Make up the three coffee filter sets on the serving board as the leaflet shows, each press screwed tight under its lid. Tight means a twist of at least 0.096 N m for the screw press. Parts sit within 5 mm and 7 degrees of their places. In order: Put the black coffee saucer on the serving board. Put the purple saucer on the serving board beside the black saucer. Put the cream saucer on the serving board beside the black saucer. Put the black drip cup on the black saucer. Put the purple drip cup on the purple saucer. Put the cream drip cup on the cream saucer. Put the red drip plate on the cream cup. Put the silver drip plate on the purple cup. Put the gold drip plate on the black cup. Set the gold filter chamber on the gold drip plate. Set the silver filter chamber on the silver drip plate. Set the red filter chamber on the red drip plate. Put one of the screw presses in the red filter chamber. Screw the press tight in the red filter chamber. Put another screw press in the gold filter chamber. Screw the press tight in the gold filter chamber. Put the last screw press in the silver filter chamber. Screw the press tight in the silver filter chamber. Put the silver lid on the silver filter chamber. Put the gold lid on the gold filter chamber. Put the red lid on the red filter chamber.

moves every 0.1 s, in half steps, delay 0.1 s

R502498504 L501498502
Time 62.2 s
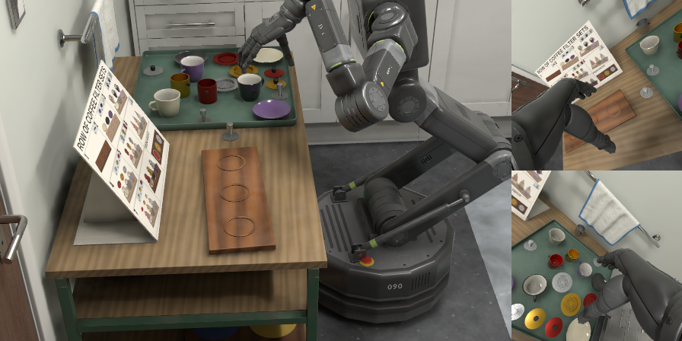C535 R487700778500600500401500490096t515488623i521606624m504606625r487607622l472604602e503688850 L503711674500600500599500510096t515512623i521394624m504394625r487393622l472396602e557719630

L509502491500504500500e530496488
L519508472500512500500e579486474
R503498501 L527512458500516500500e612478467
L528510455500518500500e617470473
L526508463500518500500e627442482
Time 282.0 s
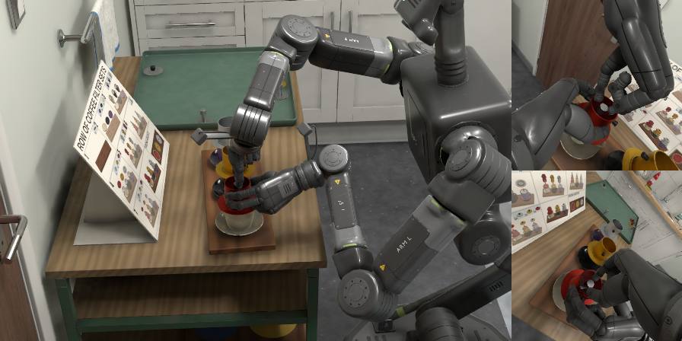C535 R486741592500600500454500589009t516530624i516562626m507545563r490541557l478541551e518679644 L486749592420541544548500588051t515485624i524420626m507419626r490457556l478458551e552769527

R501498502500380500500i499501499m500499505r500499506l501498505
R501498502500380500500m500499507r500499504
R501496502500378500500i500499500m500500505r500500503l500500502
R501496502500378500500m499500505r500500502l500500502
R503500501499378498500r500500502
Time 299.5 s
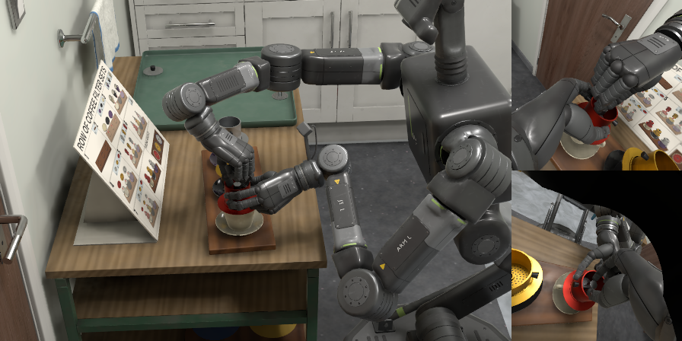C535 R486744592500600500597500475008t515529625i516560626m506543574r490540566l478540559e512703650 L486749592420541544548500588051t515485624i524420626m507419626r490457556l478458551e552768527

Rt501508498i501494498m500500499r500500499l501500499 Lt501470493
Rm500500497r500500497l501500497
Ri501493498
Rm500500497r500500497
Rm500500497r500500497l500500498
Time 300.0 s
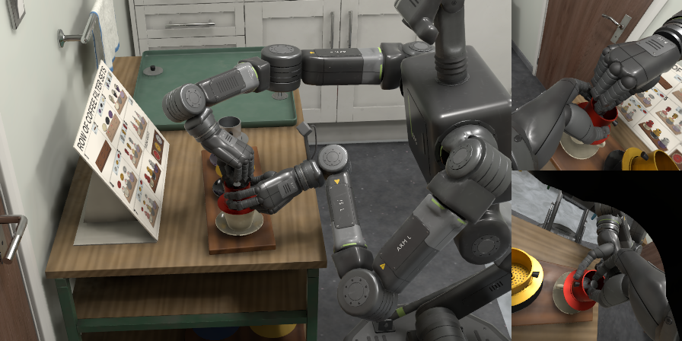C535 R486744592500600500597500475005t515532624i516560626m507544571r490540563l479540557e512703650 L486749592420541544548500588051t515485624i524420626m507419626r490457556l478458551e552768527

Rm500500497l500500498
R501498502501522502500t502515496i503483494m500500497r500501498l500501498
R501500502501560502500t503529488i506470485e497504565
R501500502501592502500t506541478i509459474m500500497r500501498l500501498
R501498502500608500500m500500497r500501498e506502617
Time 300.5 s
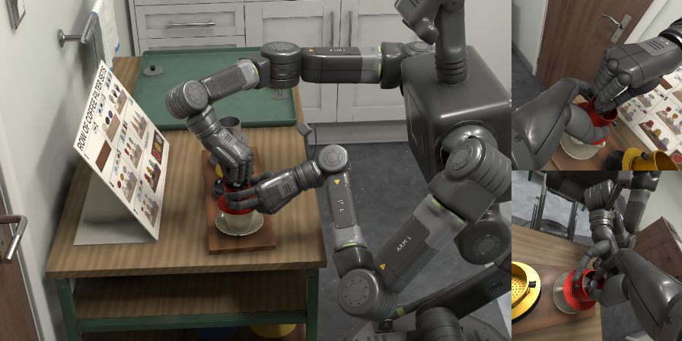C535 R486744592499600501584502446003t513533624i516559625m507544567r490541560l479541554e512703660 L486749592420541544548500588051t515485624i524420626m507419626r490457556l478458551e552768527

R501498502498612501500t508541478m500500497r500501497l500501498
R501498502498610501500i509459474m500501498l500501498e519486608
R500498500498610501500m500501498r499501498
R500498500498608501500
R500498500496604502500e527436554
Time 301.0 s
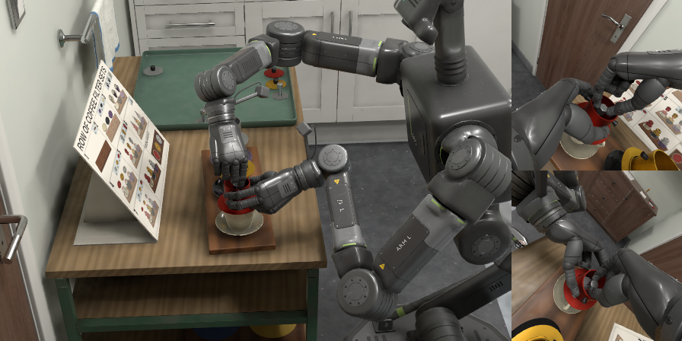C535 R485744592500600502510502401003t512534624i516559625m507545563r490542557l478542551e516700683 L486749592420541544548500588051t515485624i524420626m507419626r490457556l478458551e552768527

R500498500499598503500
R503498501499592503500
R502498499498588501500
R502498499498586501500
R502498499498574501500e500474479 Le500500500
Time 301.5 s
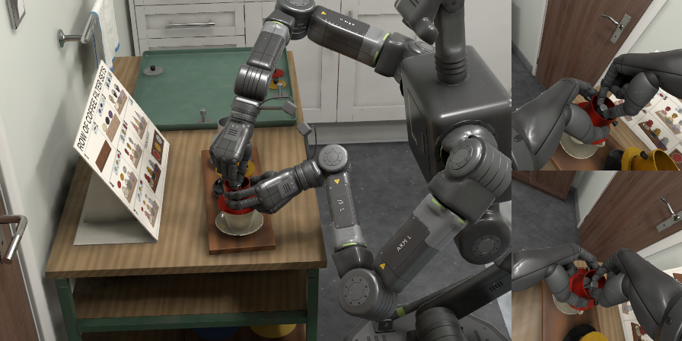C535 R485744592500600501439501421003t512534624i516559625m507545563r490542557l478542551e521683687 L486749592420541544548500588051t515485624i524420626m507419626r490457556l478458551e552768527

R502498499501544502500
R500498500t510540478r500501499
hold
hold
R503498501499510498500
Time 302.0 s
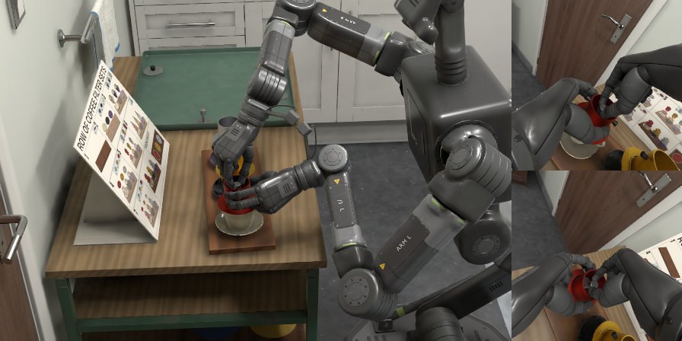C535 R485744592500600501425500434003t513534624i516559625m507545563r490543556l478542551e520682685 L486749592420541544548500588051t515485624i524420626m507419626r490457556l478458551e552768527

R503498501499520498500
R503498501500526500500
R504498498500526500500
R502498499500526500500
R502498499500528500500
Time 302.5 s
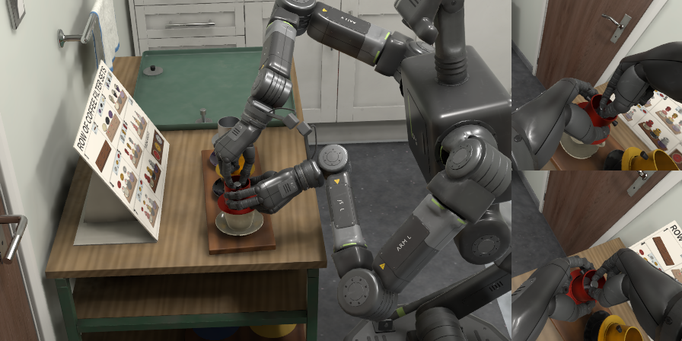C535 R485744592501600500413500451003t513534624i516559625m507545563r490543556l478542551e520681682 L486749592420541544548500588051t515485624i524420626m507419626r490457556l478458551e552768527

R502498499500528500500
R502498499500528500500
R502498499500526500500t511540478i509460475
R504498500501526502500
R504500500500526500500e499486473
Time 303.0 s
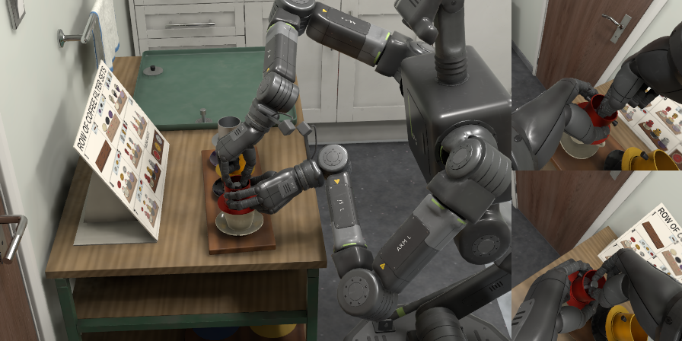C535 R485744592500600500404500472003t515534624i516559625m507545563r490543556l478542551e519679677 L486749592420541544548500588051t515485624i524420626m507419626r490457556l478458551e552768527

R504500500502526499500
R504498498502528499500
R504498498500528500500
R502498499500528500500
R502498499500526500500
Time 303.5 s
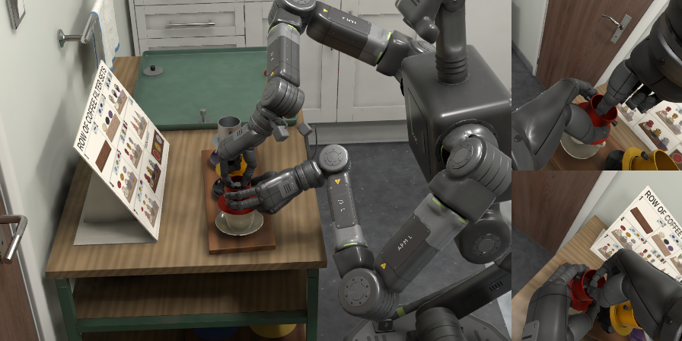C535 R486744593500600500400500493003t517534624i516559625m507545563r490543556l478542551e519677671 L486749592420541544548500588051t515485624i524420626m507419626r490457556l478458551e552768527

R504498498500526500500t506540478
R504498500500526500500
R504498500500528500500
R502498499500526500500
R502498499500522500500
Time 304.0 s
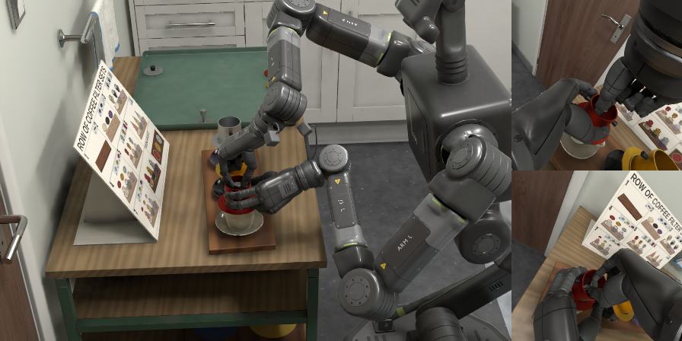C535 R486744592500600500401500516003t513534624i516559625m507545563r490543556l478542551e518676665 L486749592420541544548500588051t514485624i524420626m507419626r490457556l478458551e552768527

R503498501500514500500
R503498501502510499500
R503498501502510499500
R503498501500510500500
R503498501500510500500e502494487
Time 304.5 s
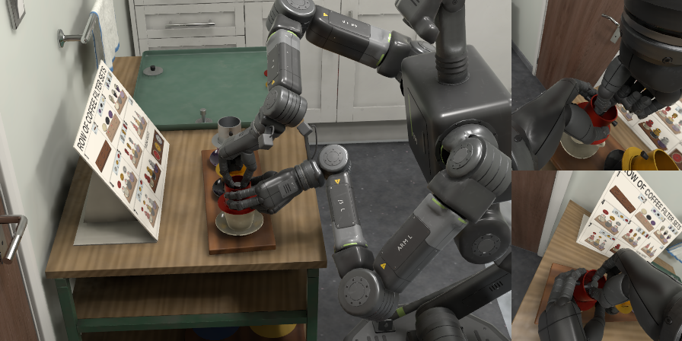C535 R486744592500600500403500524003t512534624i516559625m507545563r490543556l478542551e518676663 L486749592420541544548500588051t514485624i524420626m507419626r490457556l478458551e552768527

R503498501500508500500
R503498501500510500500
R503498501500510500500
R504498503500510500500t512540478i509460476 Lt503470493i498514497
R504498503502510499500
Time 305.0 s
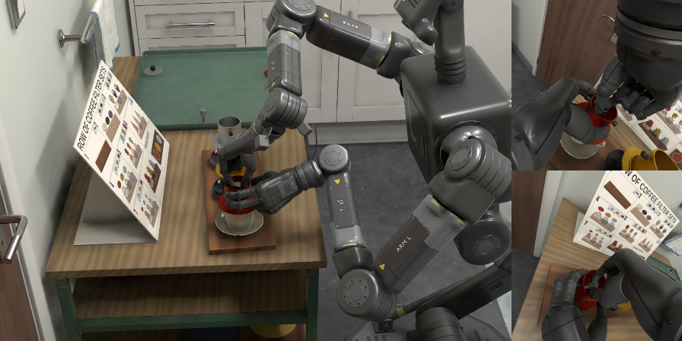C535 R486744592500600500405500532003t512535623i516559625m507545563r490543556l478542551e518675660 L486749592420541544548500587051t515485624i524421625m507419626r490457556l478458551e551769527

R504498503501510497500
R503498501499510498500
R503498501500508500500
R503500501500508500500
R503500501500510500500t514540478
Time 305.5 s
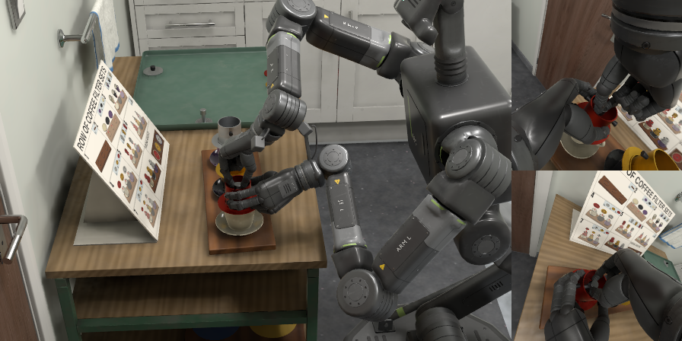C535 R486744592500600500408500539003t512534623i516559625m507545563r490543556l478542551e518675659 L486749592420541544548500587051t515485624i524420625m507419626r490457556l478458551e552769527

R501500502500510500500
R502500504502510499500
R503498501500498500500 L503498501500500500500
hold
hold
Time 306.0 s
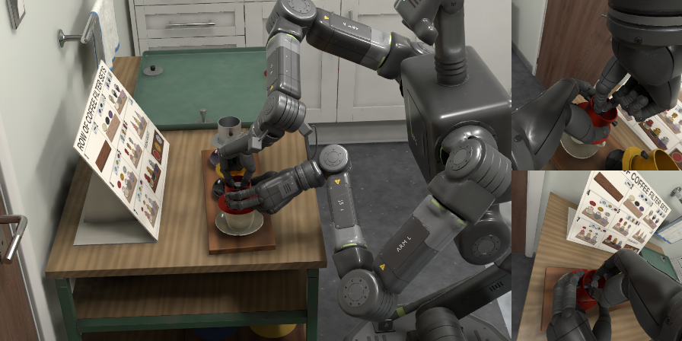C535 R486744592500600500408500540003t513534624i516559625m507545563r490543556l478542551e518676658 L486749592420541544549500587051t515485624i524420625m507419626r490457556l478458551e552769527

L501498502
hold
Rt509526489i505474488 Lt502481497i499509499m500509498
Rt502505499i501495499 Lt500497500i500501500m500502500
Rt500499500i500501500 Lt500501500i500499500m500499500
Rt500499500i500502500 Lt500501500i500498500m500499500
Rt501499500i500502500 Lt500501500i500498500m500498500
Rt501498500i500502500 Lt500502500i500497500m500497500
R500490500t501497500i500503500 L505490497498500501500t500508500i500493500m500493500r500502502l500501502
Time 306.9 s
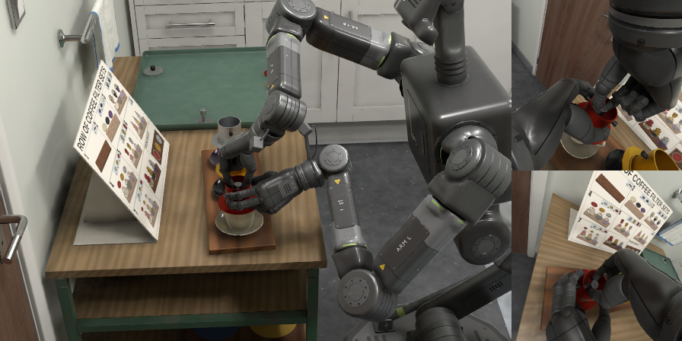C535 R486744592500600500408500540007t512532624i516562626m507545563r490543556l478542551e518676658 L486749592420541544549500587056t515488624i524418625m507417626r490457556l478458551e552769527

R501466502t501496499 L520472491t500512499i500488500m500489499r500501504l500501503
R499440512500496500500i499503500 L532448487500500500500t500511500i500489500m500490499r500502507l501502506
R494422535500486500500t501498500i499500500m500500502r500499502l500499501 L538426486i500495500m500495499l500501504e474480511
R487426564500476500500t501496501i499503500m500500504r500500504l501498505 L531416506i500499500r500500504l500500503e457470534
R481442592500470500500t502497501m500498505r500499504l500499503 L515424549r500500502l500500502e454474579
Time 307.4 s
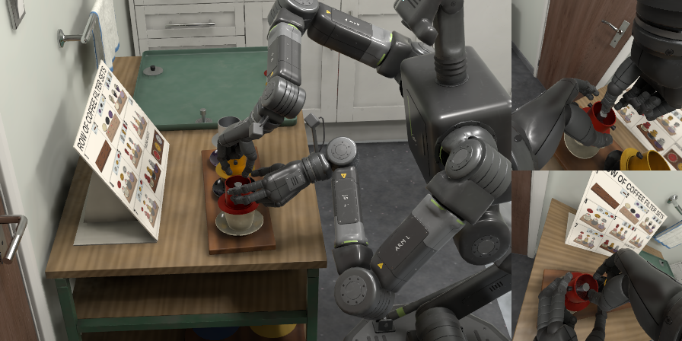C535 R484732598500600500405500533013t513527624i515565626m507545565r490542558l478541553e521670667 L492737590420541544549500587080t514501624i524406625m507406625r490459563l478460557e547765529

R477466610500470500500m500499507r500498506l501498504 L499450591r500500502e469490619
R474484621500470500500r500498505l501498503 L492482611e481494617
R474494625500470500500r500499505 L492506608r500500502l501500501e484486588
R477498621500470500500m499500502r500500502l500500502 L496522593501500502500e482476555
R478500616500470500500m499500502r500500502 L499532573r500501501e481476533
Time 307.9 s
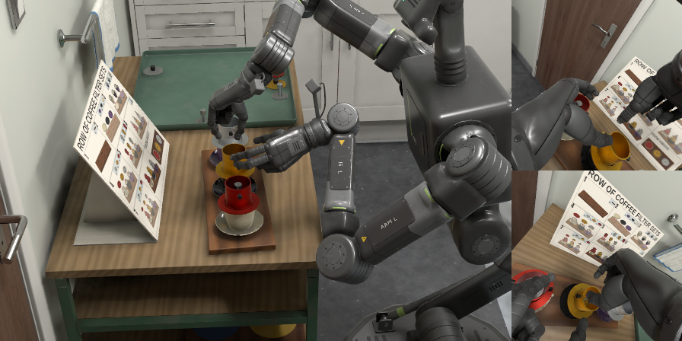C535 R478728626500600500400500508016t515525624i515568626m507544572r490540565l479538558e530675699 L491733613420541544548500588080t514501624i524406625m507406625r490459566l479460559e541761552

R478504616500468500500l500500501 L499538553l500501501e485480515
R477506617500468500500m500500502l500500501 L499536532e489486506
R475510618500470500500 L500520513
R472516617500470500500e560550570
R469520616501470502500e560546561
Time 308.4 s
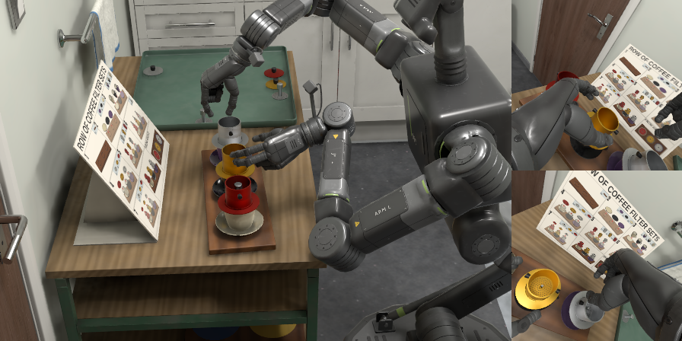C535 R473730651501600500401501485016t515525624i515568626m506543574r490540566l478539559e545686721 L491740621420541544548500588080t514501624i524406625m507406625r490460566l478461560e539759554

R474522616501468502500e553542549
R478524619501468502500e549538540
R480524620500470500500e540538533
R478528616500470500500e528534523
R476532613503468501500e516530512
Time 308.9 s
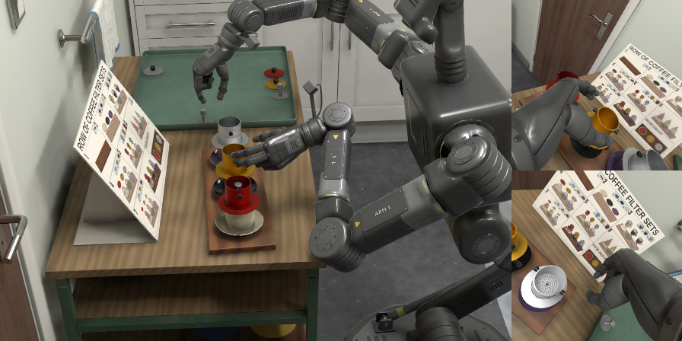C535 R466737683501600499409500458016t515525624i515568626m506543574r490540566l478539559e556696730 L491740621420541544549500587080t514501624i524406625m507406625r490460566l478461560e539759554

R476536611503468501500e506522506
R477540610501468502500
R480546606501470502500
R482552598501470502500
R485558578503472501500
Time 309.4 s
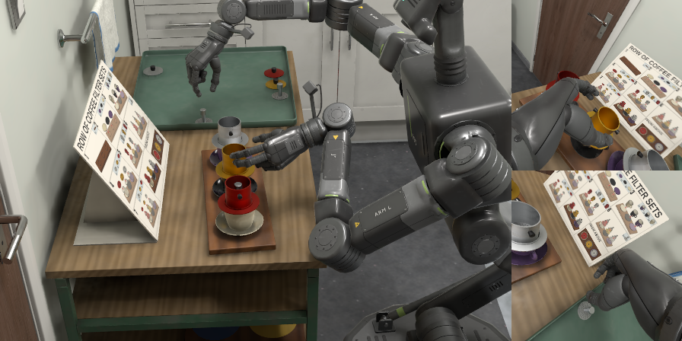C535 R460747709500600500422500437016t515525624i515568626m506543574r490540566l478539559e554701730 L491740621420541544549500587080t514501624i524406625m507406625r490460566l478461560e539759554

R488562559503476501500
R492556536501480502500
R498544522500486500500
R499524507
hold
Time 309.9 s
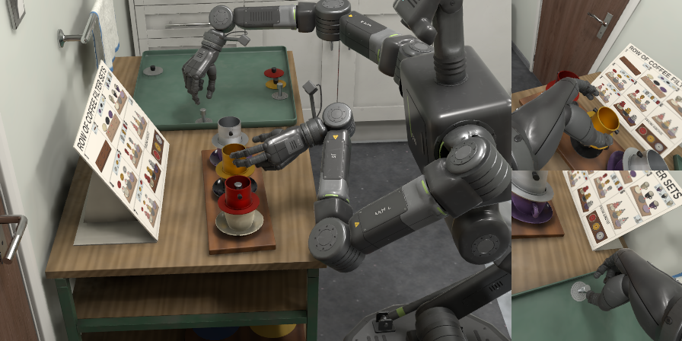C535 R458759718500600500432500426016t515525624i515568626m506543574r490540566l478539559e548706726 L491740621420541544549500587080t514501624i524406625m507406625r490460566l478461560e539759554

hold
hold
L502498499
hold
R503494496
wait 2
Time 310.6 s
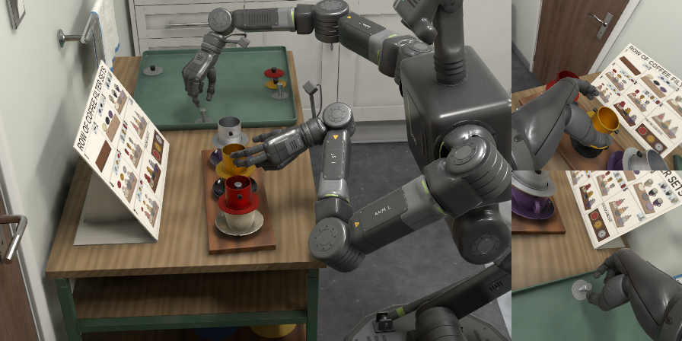C535 R458760718500600500432500426016t515525624i515568626m506543574r490540566l478539559e548706726 L491740621420541544549500587080t514501624i524406625m507406625r490460566l478461560e539759554

hold
R500512500
R498524501501498502500
R496528502
R496522502e489504492
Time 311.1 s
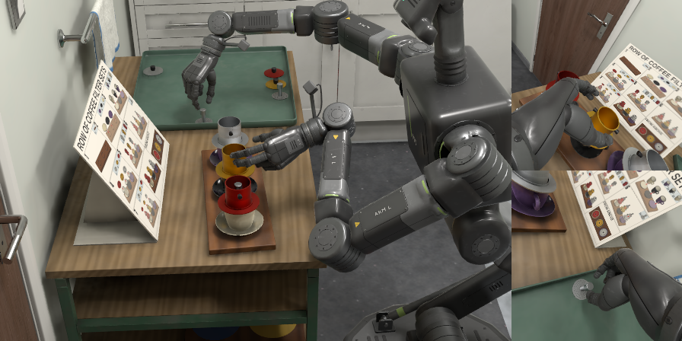C535 R457764718500600500433500426016t515525624i515568626m506543574r490540566l478539559e547708726 L491740621420541544549500587080t514501624i524406625m507406625r490460566l478461560e539759554

R499514498
R501510497t500502500i500495499
R503506496t500504500i500493499
R501504497i500494500
Rt500504500i500496500
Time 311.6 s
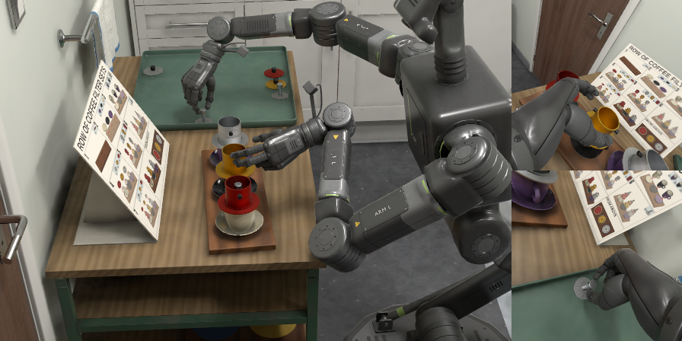C535 R457767718500600500433500426010t515528624i515563625m506543574r490540566l478539559e546708725 L491740621420541544549500587080t514501624i524406625m507406625r490460566l478461560e539759554

Rt500503500i500496500
Rt500503500i501495500
Rt500501500i501495500
R504498498t501505499i501495498r500500499
Rt501512497i502489496m500500497r500500497l501501498
Rt502518494i503485493
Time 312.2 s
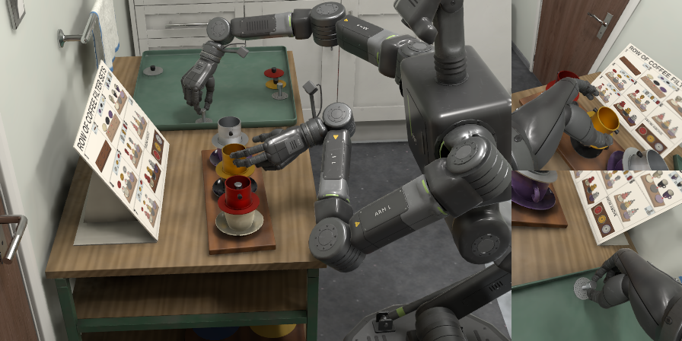C535 R457767718500600500433500426006t515530624i516559626m506543574r490540566l478539559e546708725 L491740621420541544549500587080t514501624i524406625m507406625r490460566l478461560e539759554

Ri502485494m500500497r500500497l501501497
R502494499t502517495i502484494m500500497r500500497 L502498499
R503476501500498500500m500500497l501500498 L496504502e496496500
R501454502500492500500m500500497r500500497l500500498 L491512505e492490498
R506434494500480500500m500500497l500500498 L481522508e487484493
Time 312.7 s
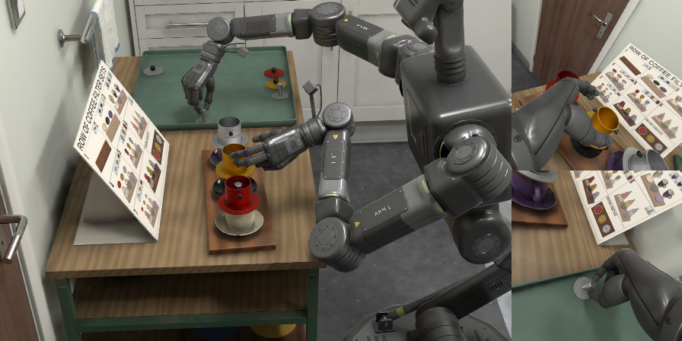C535 R457765719500600500434500425005t515532624i516559625m506544569r490540561l479540555e546707725 L490741621420541544549500587080t514501624i524406625m507406625r490460566l478461560e538758554

R512424484500468500500 L476528511e485480492
R522424473500462500500m500500497r500501497l500501498 L474530511e483478493
R530426463500458500500 L478526510e482476496
R534432454502456499500m500500497l500501498 L483520507e486478499
R536438449502456499500 L489516506t501498500i500503500m500503500e489482501
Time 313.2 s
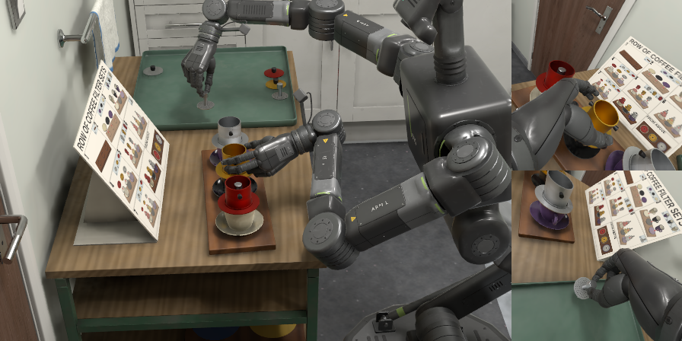C535 R461749714499600500457500410005t515532624i516559625m506544565r490541558l478541552e544701723 L484747624420541544549500587080t514501624i524406625m507406625r490460566l478461560e535753552

R539446442500458500500m500501498r500501499l500501499 L495508503t501492500i500509500m500509500
R545452440499458498500 Lt500489500i500512500m500512500
R545454435499456498500 L501498497t500489500i500505500m500505500
R541456433499456498500r499501499 Lt500496500i500505500m500505500
R538460427500456500500 Lt500497500
